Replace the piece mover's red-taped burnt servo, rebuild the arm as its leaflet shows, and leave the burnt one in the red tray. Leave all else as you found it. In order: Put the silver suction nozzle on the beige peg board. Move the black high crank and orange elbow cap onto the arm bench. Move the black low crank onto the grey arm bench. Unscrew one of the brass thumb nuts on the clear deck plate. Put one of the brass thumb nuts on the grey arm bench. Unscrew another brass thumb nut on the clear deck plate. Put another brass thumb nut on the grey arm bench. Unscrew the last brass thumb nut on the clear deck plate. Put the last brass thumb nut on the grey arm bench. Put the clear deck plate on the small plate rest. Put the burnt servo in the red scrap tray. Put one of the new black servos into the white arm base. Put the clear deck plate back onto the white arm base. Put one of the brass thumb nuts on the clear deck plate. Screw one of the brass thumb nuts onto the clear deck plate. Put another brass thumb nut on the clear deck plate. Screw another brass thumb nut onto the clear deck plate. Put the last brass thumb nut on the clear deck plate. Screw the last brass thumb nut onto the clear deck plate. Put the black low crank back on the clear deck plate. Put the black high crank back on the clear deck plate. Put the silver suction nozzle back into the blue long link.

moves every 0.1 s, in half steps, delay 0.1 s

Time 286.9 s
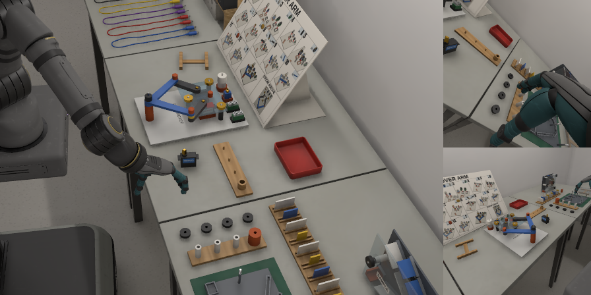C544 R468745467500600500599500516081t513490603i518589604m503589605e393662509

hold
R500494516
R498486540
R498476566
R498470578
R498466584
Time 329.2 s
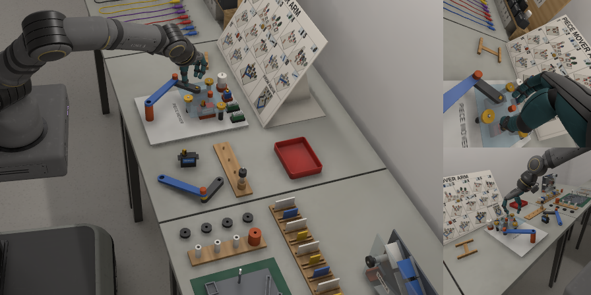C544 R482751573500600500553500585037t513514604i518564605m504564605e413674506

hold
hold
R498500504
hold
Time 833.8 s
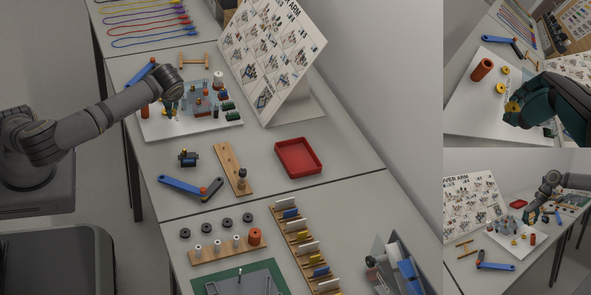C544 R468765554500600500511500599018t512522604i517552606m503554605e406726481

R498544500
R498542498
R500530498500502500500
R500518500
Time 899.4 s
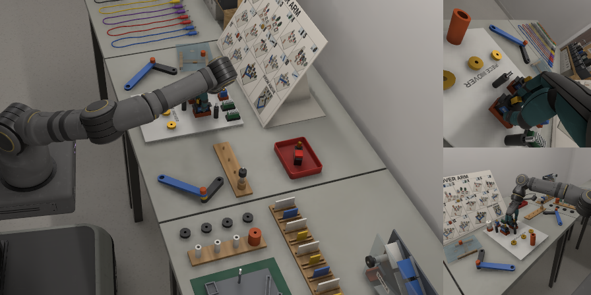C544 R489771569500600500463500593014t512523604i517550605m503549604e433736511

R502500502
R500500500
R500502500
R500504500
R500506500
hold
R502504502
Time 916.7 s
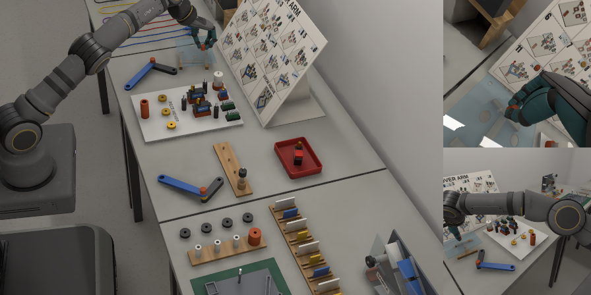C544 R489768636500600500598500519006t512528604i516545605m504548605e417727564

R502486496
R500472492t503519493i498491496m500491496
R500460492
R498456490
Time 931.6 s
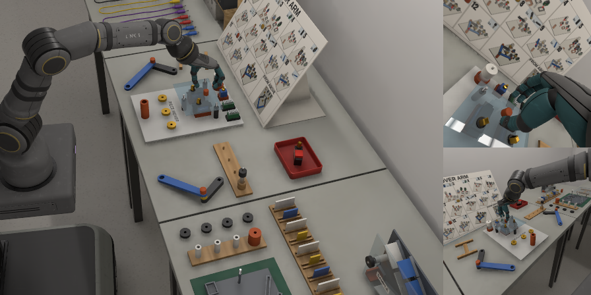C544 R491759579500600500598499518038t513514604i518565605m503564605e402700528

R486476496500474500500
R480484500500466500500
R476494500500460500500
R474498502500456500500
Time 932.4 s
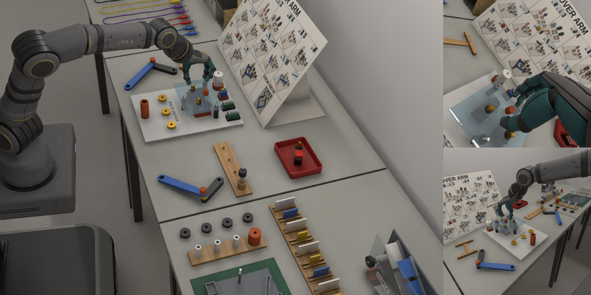C544 R485756579501600500586500552038t513514604i518565605m503564605e398698523

R476500502500454500500
R476498502500454500500
R476500502500456500500
R474500502502456500500e520518458
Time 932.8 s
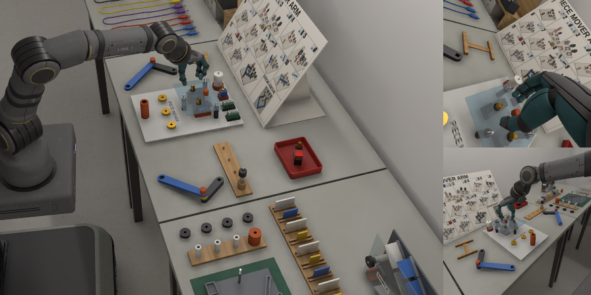C544 R481756579500600500571500571038t513514604i518565605m503564605e399699518

R470500502502454500500
R468502502502452502500
R466502502500452502500
R464504502500452500500
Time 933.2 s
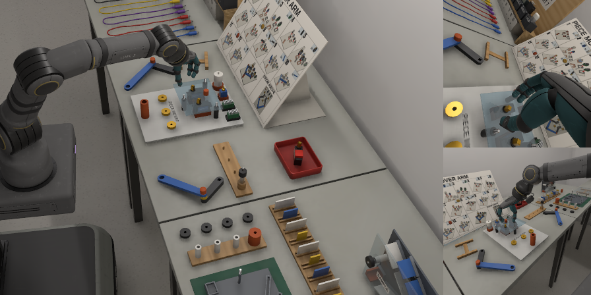C544 R477757580500600500552499586038t513514604i518565605m503564605e401702512

R464504504500452500500
R462506502500452500500
R462506504500452502500
R462508504500452502500
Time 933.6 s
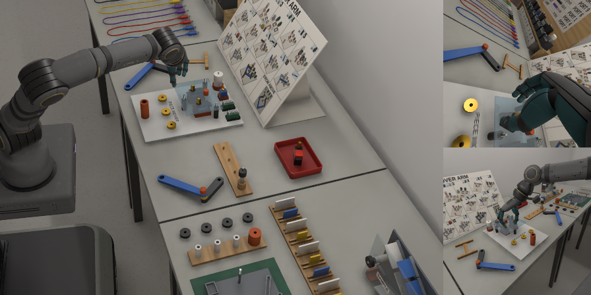C544 R471757580501600500528500596038t513514604i518565605m503564605e404705507

R464506506500452502500
R464504506500452500500
R464504504500452500500
R464506502500452500500
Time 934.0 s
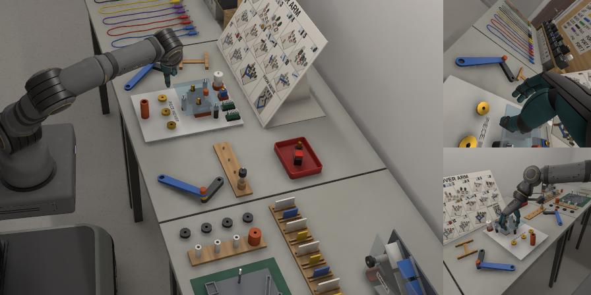C544 R465758581500600500503500600038t513514604i518565605m503564605e408709504

R472516500500460500500
R482526500500468500500
R488536500500476500500
R492540500500480502500
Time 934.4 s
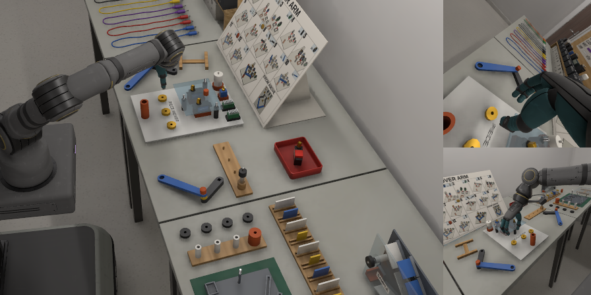C544 R461762582501600500481500598038t513514604i518565605m503564605e412713502

R496540502500486502500
R498538502
R502536500
R502534498
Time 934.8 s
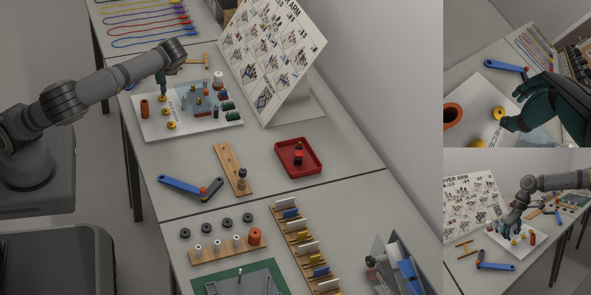C544 R460767582500600500475500597038t513514604i518565605m503564605e415715502

R502524498
hold
R500506500
hold
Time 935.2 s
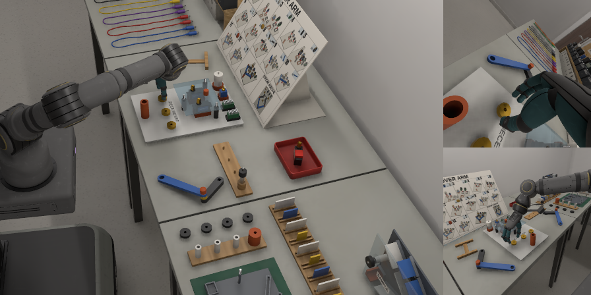C544 R461771582500600500475500597038t513514604i518565605m503564605e416716502

hold
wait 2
R500504500
R500508502
R502512504
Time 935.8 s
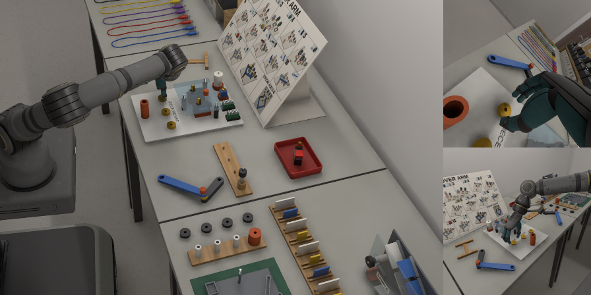C544 R460771582500600500475500597038t513514604i518565605m503564605e416716502

R502514504
R502516504
R502514502
R500514500
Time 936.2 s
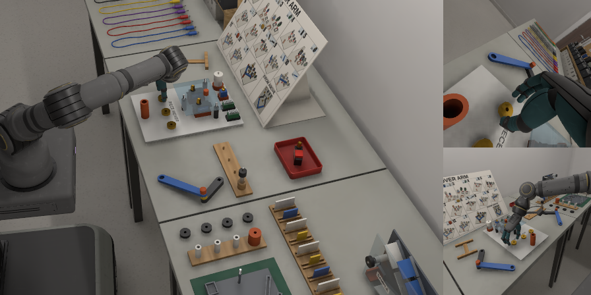C544 R461773582500600500475500597038t513514604i518565605m503564605e417717502

R500512500
R500510500
R500506500
hold
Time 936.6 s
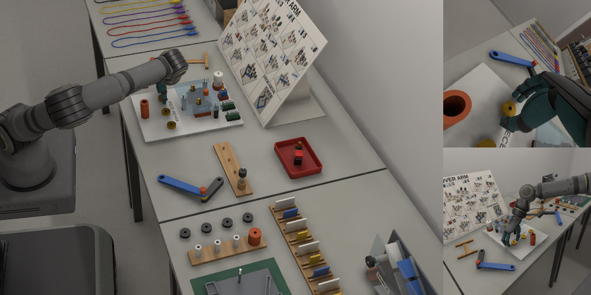C544 R461775583500600500475500597038t513514604i518565605m503564605e417717502

hold
hold
Rt500505500i500495500m500495500
hold
Rt500505500i500495500m500495500
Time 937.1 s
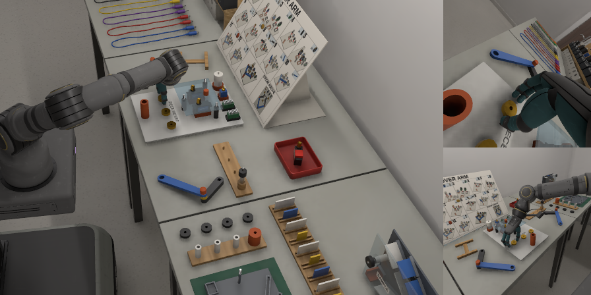C544 R461776583500600500475500597032t513517604i518562605m503561605e417717502

Rt500504500i500494500m500495500
Rt500504500i500495500m500495500
Rt500504500i500494500m500495500
Rt500504500i500494500m500495500
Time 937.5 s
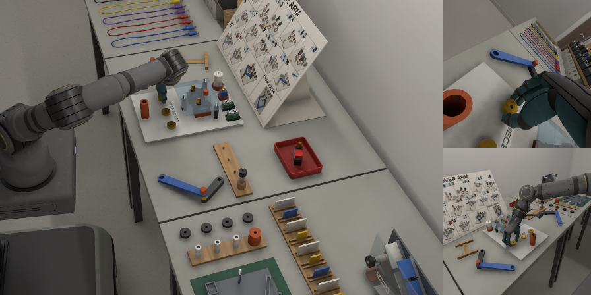C544 R461776583500600500475500597024t513520605i518557606m503556605e417717502

Rt500499500i500499500m500495500
Rm500495500
Rm500494500
Rt500506499i500495499m500499499
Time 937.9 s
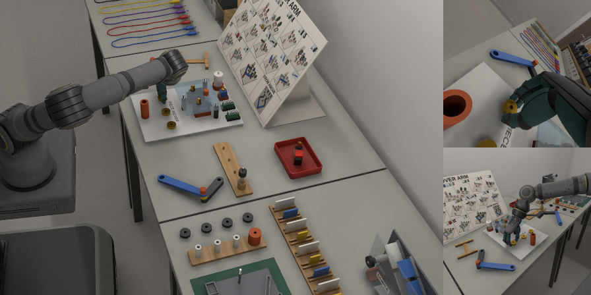C544 R461776583500600500475500597022t513519605i518555606m503551606e417717502

Rt501512498i500491498m500499499
Rt501513497
Rt501513497m500498499
Rt501513496i499491497m500497498
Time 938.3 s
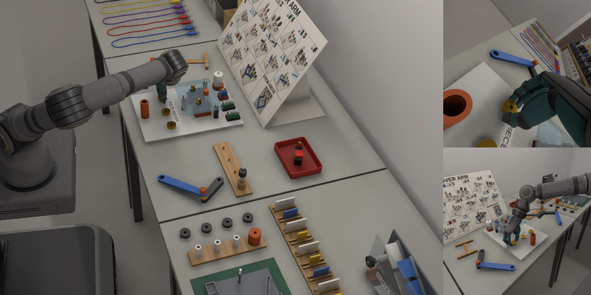C544 R461776583500600500475500597019t512521605i518554606m503551605e417717502

R500498500t502512497
R500494498
R500490498
R500486498
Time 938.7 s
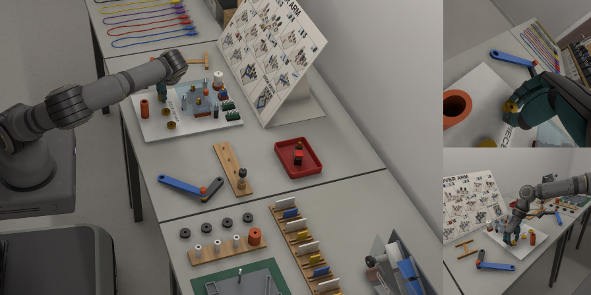C544 R461775583500600500475500597018t512521604i518554606m503551605e417717502

R500486500
hold
hold
hold
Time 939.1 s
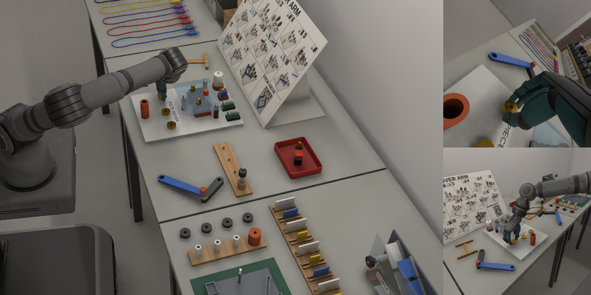C544 R460774583500600500475500597018t512521604i518554606m503551605e417717502

hold
R500486500
R500470500
R500458500
R502452500
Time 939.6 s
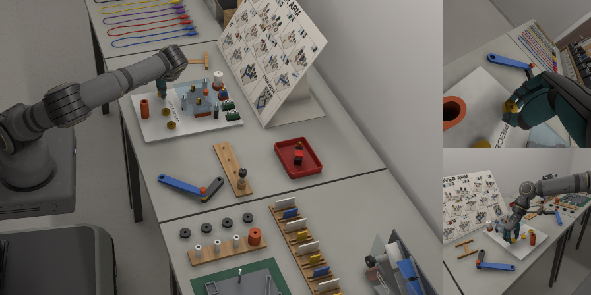C544 R460771583500600500475500597018t512521604i518554606m503551605e416716502

R506450500
R510450502
R512450502
R518452504
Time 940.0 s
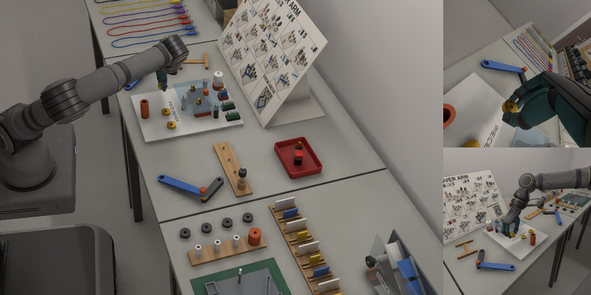C544 R461764583500600500475500597018t513521604i518554606m503551605e415715503

R542458512500498500500
R566468520
R588478526500496500500
R598484530500496500500t501514497i500490497
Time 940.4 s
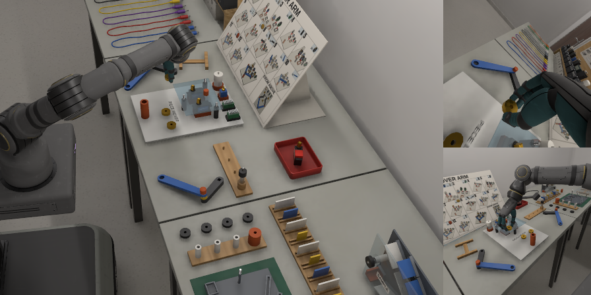C544 R469757585499600500474500596018t513521604i518554606m503551605e420717510

R602486530500496498500t501516496i500489496
R598490528500496498500t502517495i499488496m501497499
R580500524t502517495m501496499
R560510518i499488496
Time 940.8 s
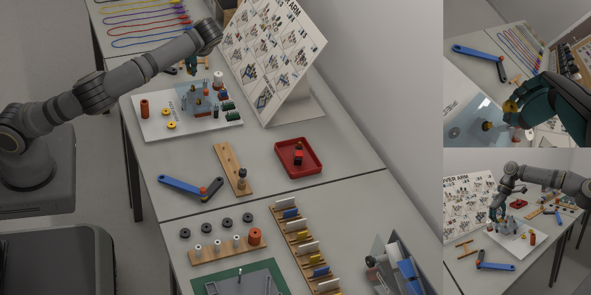C544 R483755589499600500472499596018t512522604i518553605m503551605e428723521

R544516512
R534518508
R522514506t503514496i499489496
Rt503512497i499491497m500497499
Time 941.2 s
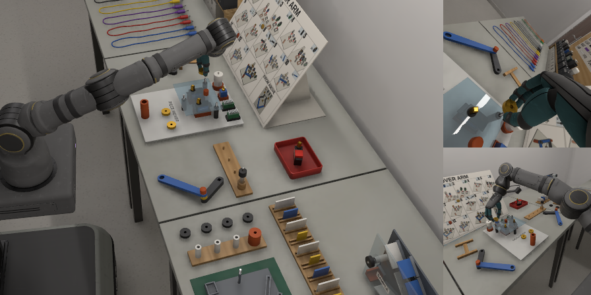C544 R490758591500600500471500596018t512522604i518553605m504551605e432731534

hold
Rm500498499
hold
hold
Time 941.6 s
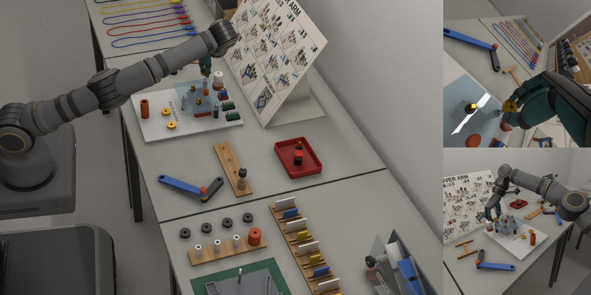C544 R491759592500600500471500596018t513522604i518554605m504551605e433733536

R502502498
R502506498
R502510498
R500512498
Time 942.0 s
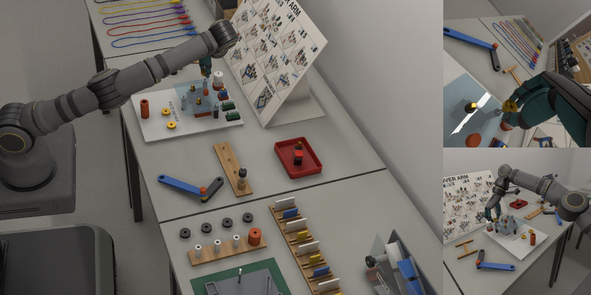C544 R491759592500600500471500596018t513522604i518554605m504551605e433733536

R500512498
R500510498
R500510498
R500508498
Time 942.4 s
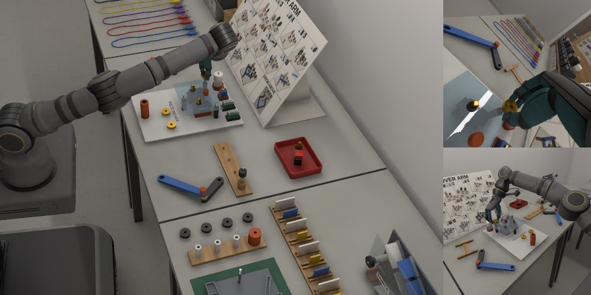C544 R491761592500600500471500596018t513522604i518554605m504551605e433733535

R500508498
R500506500
R500508500
R500506500
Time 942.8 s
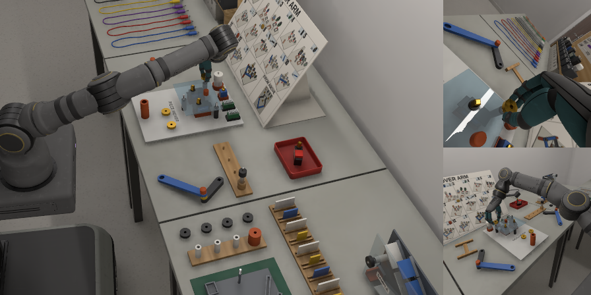C544 R491762592500600500471500596018t513522604i518554605m504551605e433733534

R500508498
R500506498
R500508498
R500508498
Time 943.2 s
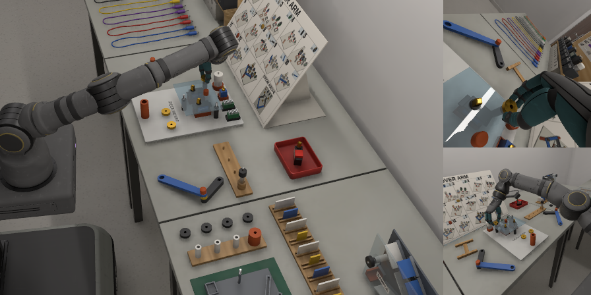C544 R491764592500600500471500596018t513522604i518554605m504551605e433733533

R500508498
R500506498
R500506498
R500498498t502514496i499488496m500497499
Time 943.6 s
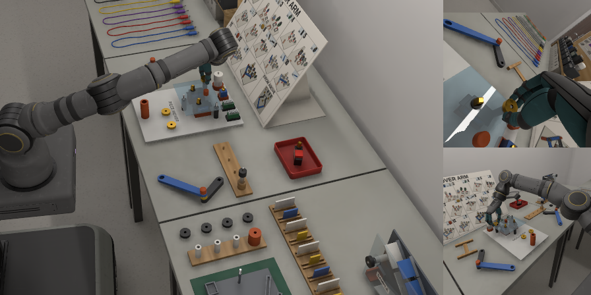C544 R491765592500600500471500596018t513522604i518554605m504551605e433733532

hold
hold
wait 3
R500500498500506500500t502512497i500490497
R500500498500520500500
